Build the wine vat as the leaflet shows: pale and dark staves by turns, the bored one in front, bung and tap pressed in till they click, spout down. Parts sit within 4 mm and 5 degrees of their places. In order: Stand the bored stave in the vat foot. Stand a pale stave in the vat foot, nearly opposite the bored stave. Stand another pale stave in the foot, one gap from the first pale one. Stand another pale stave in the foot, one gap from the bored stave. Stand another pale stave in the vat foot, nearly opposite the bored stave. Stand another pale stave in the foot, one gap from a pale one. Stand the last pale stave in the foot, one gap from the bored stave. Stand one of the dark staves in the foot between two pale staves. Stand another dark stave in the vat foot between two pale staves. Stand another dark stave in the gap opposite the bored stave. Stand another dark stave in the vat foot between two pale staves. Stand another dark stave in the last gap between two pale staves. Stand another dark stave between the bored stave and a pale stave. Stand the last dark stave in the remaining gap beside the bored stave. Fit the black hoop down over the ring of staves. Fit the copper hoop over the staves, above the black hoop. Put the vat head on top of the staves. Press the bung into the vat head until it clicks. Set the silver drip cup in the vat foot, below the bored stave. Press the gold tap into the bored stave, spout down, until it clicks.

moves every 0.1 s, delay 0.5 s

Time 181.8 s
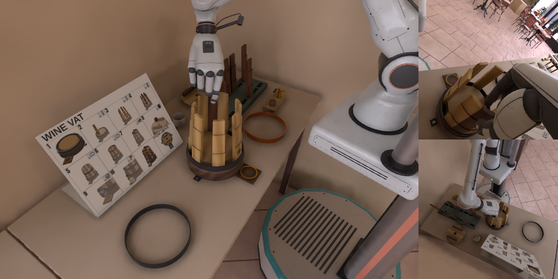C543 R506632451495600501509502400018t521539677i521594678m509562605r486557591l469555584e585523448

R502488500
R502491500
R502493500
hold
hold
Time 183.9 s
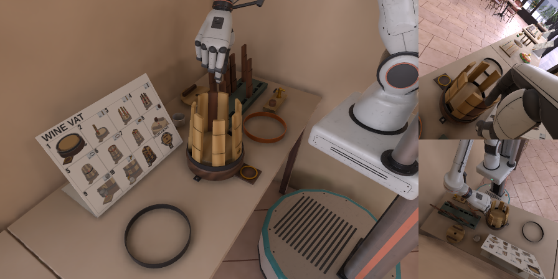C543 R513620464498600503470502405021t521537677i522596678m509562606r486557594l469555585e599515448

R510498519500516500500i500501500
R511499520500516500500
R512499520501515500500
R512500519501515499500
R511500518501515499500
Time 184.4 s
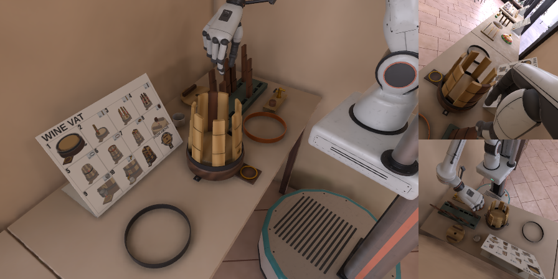C543 R518619475499600503444502417021t521536677i522596678m509562606r486557594l469555585e606512448

R510500518501515500500
R510500518501515500500
R510501519501515499500
R509501519501515500500
R509501519501515500500
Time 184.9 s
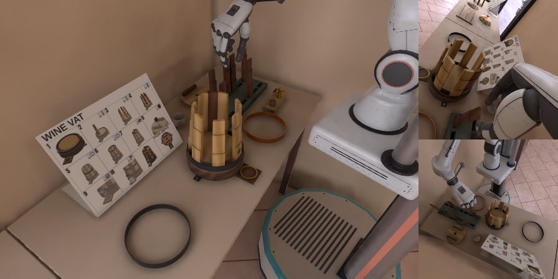C543 R523619486501600503422503438022t521536677i522597678m509562606r486557594l469555585e613510447

R510501519501516500500
R510500519501515499500
R510500519501515499500
R510501520501515500500
R510501520501515500500
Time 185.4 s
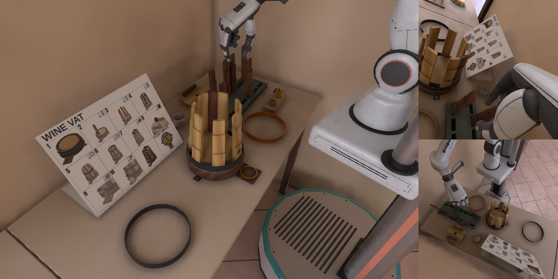C543 R527619496503600503407503463022t521536677i522597678m509562606r486557594l469555585e617509446

R510501520501515499500
R510501519501515499500
R511501519501515500500
R511500519501515500500
R510500519501515499500
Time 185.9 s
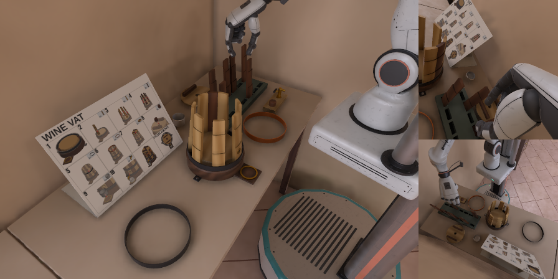C543 R532620507504600501400504491022t521536677i522597678m509562606r486557594l469555585e620508445

R509501519501516499500
R510505519501516499500
R510509518501515499500i499500500
R509519514501513499500
R507527509502511500500t501501500i500498500
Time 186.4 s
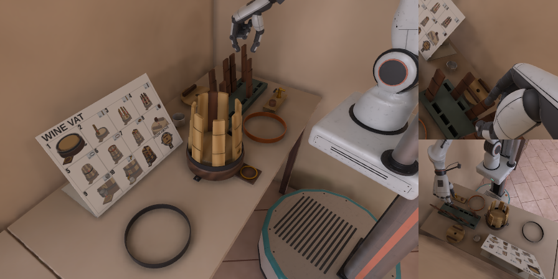C543 R537621519505600500402505520022t521536677i522597678m509562606r486557594l469555585e622508445

R505530503502506500500i500499500
R503526499i500498500
R502523498i500499500
R502520499
R503516500500500500500
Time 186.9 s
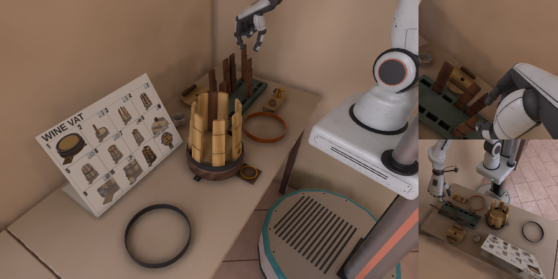C543 R541626529506600498412506547022t521536677i521597678m509562606r486557594l469555585e621508447

R503510500
R502504500
R501501499
hold
hold
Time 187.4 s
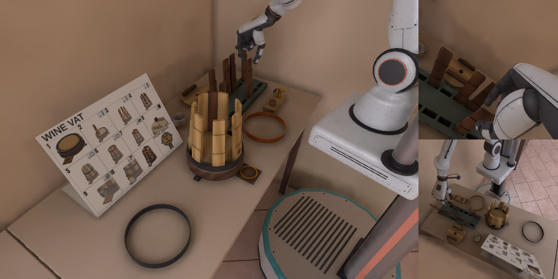C543 R543640530506600499415506552020t522537677i522595678m509562606r486557594l469555585e617510453

hold
hold
R500499499
hold
hold
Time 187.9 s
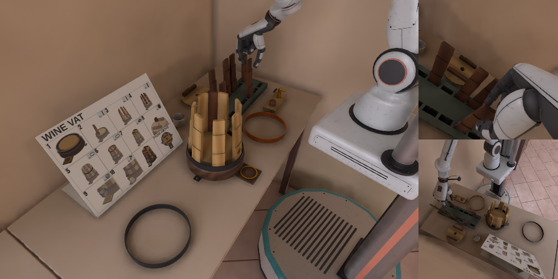C543 R543643530506600499415506552020t522537677i522595678m509562606r486557594l469555585e616511454

hold
Rt500505500i500494500
hold
Ri500494500
Rt499504500i500493500
Ri500494500
Rt500504500i501493500
Rt500504500i501493500
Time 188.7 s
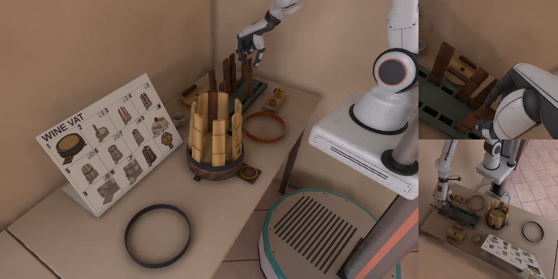C543 R543643530506600499415505552016t522540677i522592679m509562606r486557594l469555585e616511454

Rt500504500i501493500
Rt500504500i501493499
Rt500505500i501494499
Rt500504499m500500499
Rt501509497i502490496m500500496r500501497l501501497
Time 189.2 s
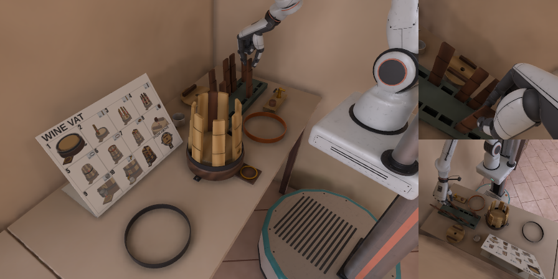C543 R543643530506600499415505552005t521546677i523582679m509562606r486557594l469555585e616511454

Rt501514495i502484494m500499495r500500496l501501496
Rt502515495i502485494m500500495r500500496
Rt502516495m500500495r500500496l501501496
Ri503485495m500500496r500500496
Rm500500496r500501496l501501497
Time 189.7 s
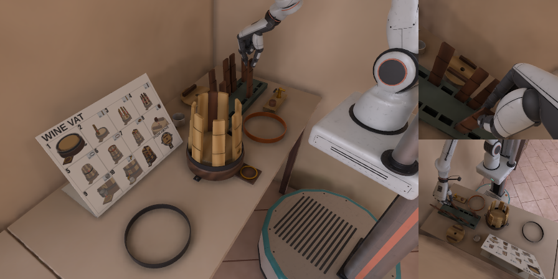C543 R543643530506600499415505552000t521548677i523577679m509562605r486557594l469555585e616511454

Rm500500496r500501496l500501497
hold
R500497500m500500496r499501496l500501497
R500493500m500500496r499501496l500501497
R499488501
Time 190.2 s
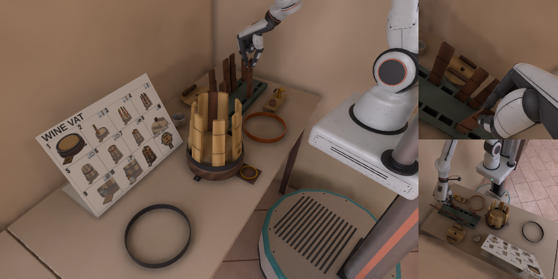C543 R543643530506600499415505552000t521549676i524576678m509562597r486557587l470557578e616511454

R499484501m500502498r500502498l500501498
R501480499
R505476496500498500500
R512477491500496500500
R521480485500494500500
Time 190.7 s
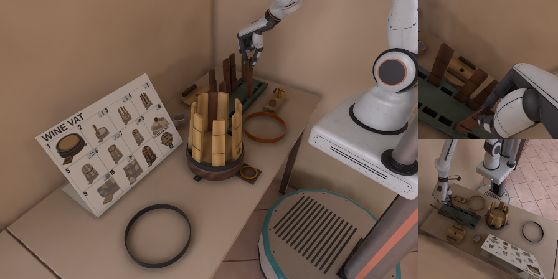C543 R543642530506600499415505552000t521549676i524576679m509562591r486559581l469559574e617511454

R523484478500491500500
R519485474500488501500
R511488471500486500500
R503492470499485500500
R497496470499485500500
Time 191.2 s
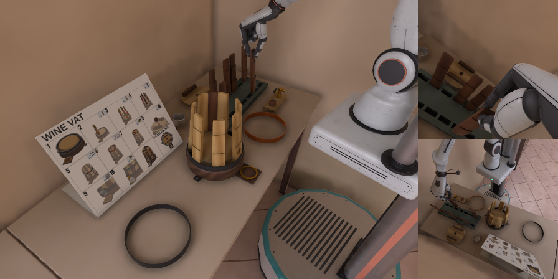C543 R546631528506600500413505548000t521549676i524576679m509564589r486560580l469560572e621508447

R493498471499485500500t504515496r499501499
R491498471498485501500
R489499471498484501500
R488499471499484501500
R488497470499485501500
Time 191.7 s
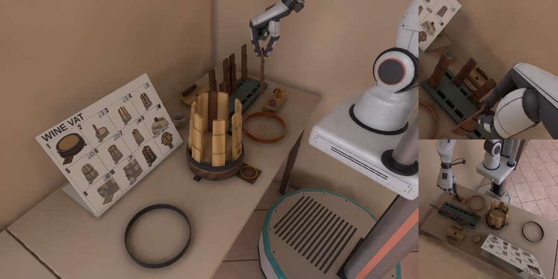C543 R552624513504600503404503526000t521549676i524576679m509564589r486560580l469560572e630505435

R489496470498485501500
R490496472499485501500
R490497472499485501500
R489498471498484501500
R489499471498484501500
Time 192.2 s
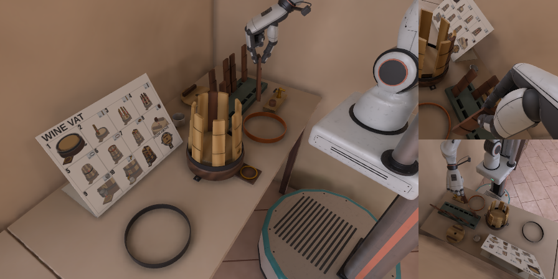C543 R547624497502600504400503498000t522550676i524576679m509564589r485561579l469560572e631505432

R489500472499485502500
R490499472499485502500
R490498470498485501500
R488498469499485501500
R486499469499485501500
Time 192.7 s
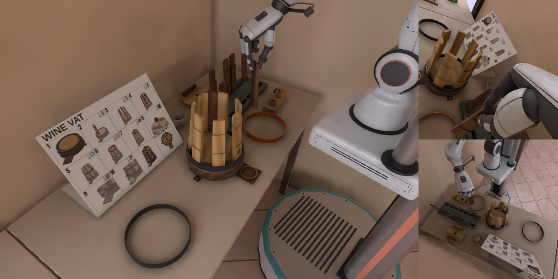C543 R541622481501600503405502470000t522550676i524576679m509564589r485561579l469560572e631505431

R485501470498486501500
R484503475498489501500
R486504480499492501500
R487504484499495501500
R489502489499497501500
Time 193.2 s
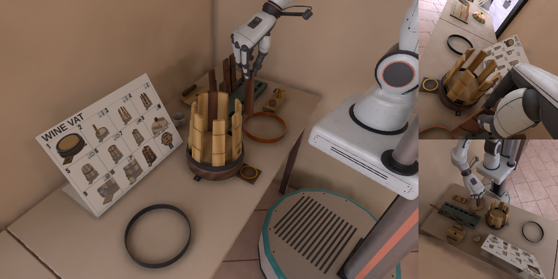C543 R535622465498600503417500444000t522550676i524576679m509564589r485561579l469560572e629505431

R491501492499498501500
R495500495499498501500
hold
hold
hold
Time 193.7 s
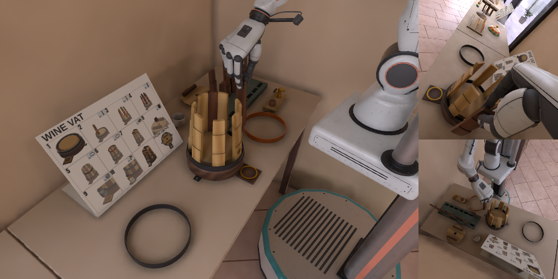C543 R528624453498600502427500431000t522550676i524576679m509564589r485561579l469560572e624506434

hold
hold
R501500501
hold
hold
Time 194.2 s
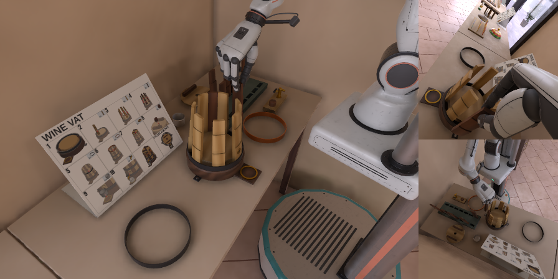C543 R526624452497600501429499429000t522550676i524576679m509564589r485561579l469560572e621506435

Rt504515495
hold
hold
R501499499500501500500
R500499498500502500500
R500499497500502501500
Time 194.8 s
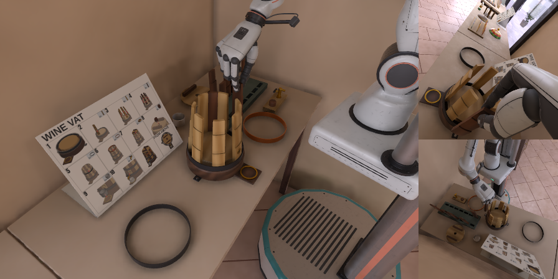C543 R526624452497600501429498430000t522550676i524576679m509564589r485561579l469560572e621506435

R500500497500503501500
R500500496500503501500
R500500495500503501500
R500500496
R499500496500502501500
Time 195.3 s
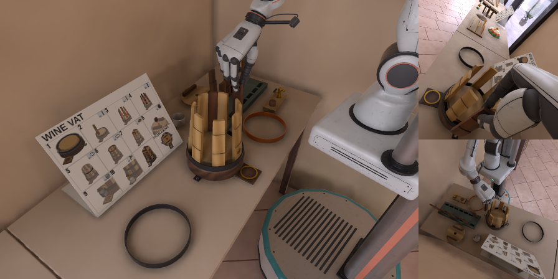C543 R525624451497600501428498431000t522550676i524576679m509564589r485561579l469560572e621506434

R498500496
R498501496
R498502496501500500500
R498502497
hold
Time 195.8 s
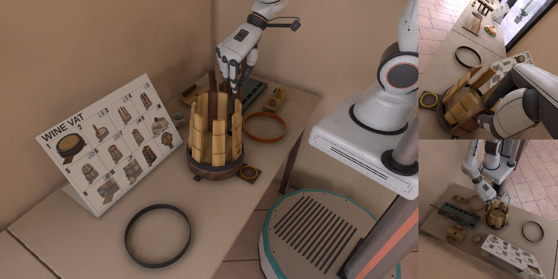C543 R524625449496600501425497434000t522550676i524576679m509564589r485561579l469560572e623506433

R500499499
hold
R501499500
hold
R501500500
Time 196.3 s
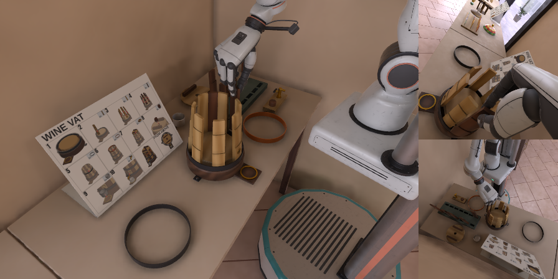C543 R523626447495600502424498435000t522550676i524576679m509564589r485561579l469560572e623506433

R500501499499499500500
R499502497499498500500
R498502497500498501500
R498502497500498501500
R499502498
